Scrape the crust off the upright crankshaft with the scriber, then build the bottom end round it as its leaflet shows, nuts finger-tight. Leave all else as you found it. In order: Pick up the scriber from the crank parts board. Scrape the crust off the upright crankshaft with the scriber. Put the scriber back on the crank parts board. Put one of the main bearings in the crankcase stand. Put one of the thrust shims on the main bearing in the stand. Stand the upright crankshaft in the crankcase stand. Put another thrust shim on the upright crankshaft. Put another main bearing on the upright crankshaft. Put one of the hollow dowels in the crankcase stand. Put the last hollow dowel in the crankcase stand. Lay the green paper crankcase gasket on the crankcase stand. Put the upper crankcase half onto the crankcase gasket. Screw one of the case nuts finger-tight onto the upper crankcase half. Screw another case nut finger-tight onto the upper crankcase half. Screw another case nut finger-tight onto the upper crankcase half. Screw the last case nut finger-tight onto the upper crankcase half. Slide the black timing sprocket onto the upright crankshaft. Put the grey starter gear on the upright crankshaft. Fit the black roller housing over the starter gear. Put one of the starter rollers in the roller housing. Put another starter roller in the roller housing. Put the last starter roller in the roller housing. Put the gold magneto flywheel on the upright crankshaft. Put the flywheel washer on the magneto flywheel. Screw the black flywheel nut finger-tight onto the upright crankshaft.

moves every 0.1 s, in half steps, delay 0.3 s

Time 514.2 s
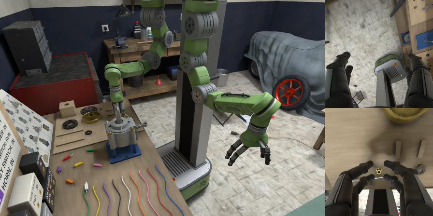C531 R435648482500600500462500592023t519481646i518519647m482519646r482481646e482588543 L585642384500600500400500497126t518574647i518426647m482426647r482574647e550601449

R498518502
R502512502
hold
R502500502
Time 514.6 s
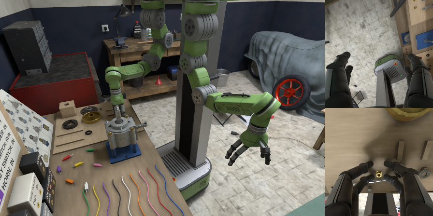C531 R435652482500600500460500592023t519481646i518519647m482519646r482481646e482591543 L585642384500600500400500497126t518574647i518426647m482426647r482574647e551602449

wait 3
Rt500505500i500495500m500496500r500504500
hold
Rt500505500m500496500r500504500
R500500502t500505500i500495500m500496500r500504500
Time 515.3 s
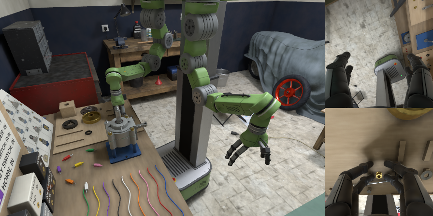C531 R435653482500600500460500592023t519481646i518519646m482519646r482481646e482592544 L585642384500600500400500497126t518574647i518426647m482426647r482574647e551602449

Rt500505500i500495500m500496500r500504500
Rt500505500i500495500m500496500r500505500
Rt500505500i500495500m500501500r500499500
Rt500505500i500495500m500501500r500499500
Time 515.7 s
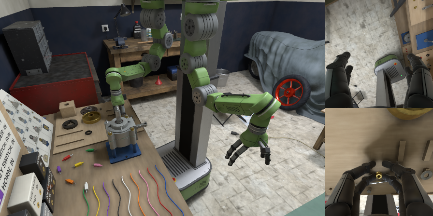C531 R435653482500600500460500592011t519487647i518514646m482514646r482486646e482592544 L585642384500600500400500497126t518574647i518426647m482426647r482574647e551602449

Rt500504500i500495500
Rt500501499i500497499m500496499r500504499
R500496502t500505497i500492496m500490496r500511496
R500486502t500509494i500486492m500484493r500516493
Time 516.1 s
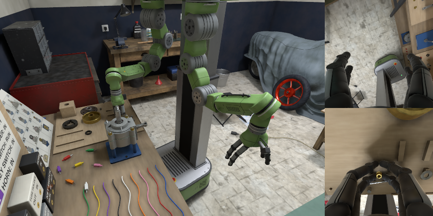C531 R435653482500600500460500592000t519494647i518508647m482514647r482486647e482592544 L585642384500600500400500497126t518574647i518426647m482426647r482574647e551602449

R500472502t500510495i500485492m500483493r500517493
R500462502r500516493
R500468502
R500482502
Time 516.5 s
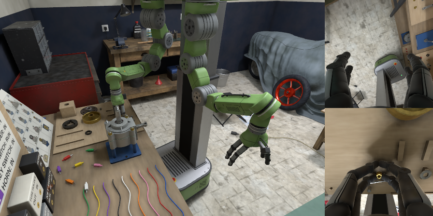C531 R435652482500600500460500592000t519495646i518506646m482512646r482488646e482591544 L585642384500600500400500497126t518574647i518426647m482426647r482574647e551602449

hold
hold
hold
R495490481500496500500
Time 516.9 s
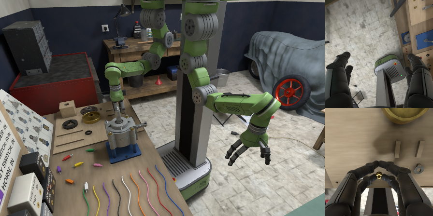C531 R435646482500600500460500592000t519495646i518506645m482512646r482488646e482589544 L585642384500600500400500497126t518574647i518426647m482426647r482574647e551602449

R490478457500492500500
R486464434500486500500
R484454422500480500500
R485446414498476500500
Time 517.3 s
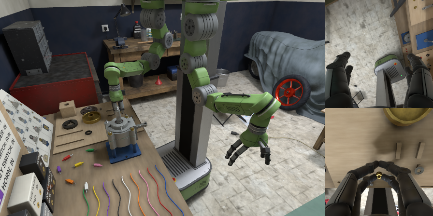C531 R434645480500600500459500591000t519495646i518506645m482512646r482488646e481589542 L585642384500600500400500497126t518574647i518426647m482426647r482574647e551602449

R490440413498474500500
R494438413498472500500
R497436414498470500500
R499436414498470502500
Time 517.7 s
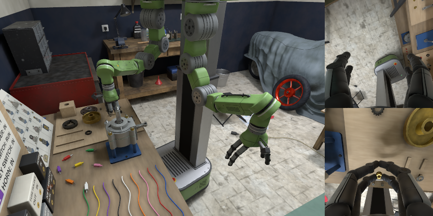C531 R431636463500600500446500584000t519495646i518506645m482512646r482488646e473584529 L585642384500600500400500497126t518574647i518426647m482426647r482574647e551602449

R501436415498470502500
R503436415498472500500
R508440414498474500500
R509452416498476500500
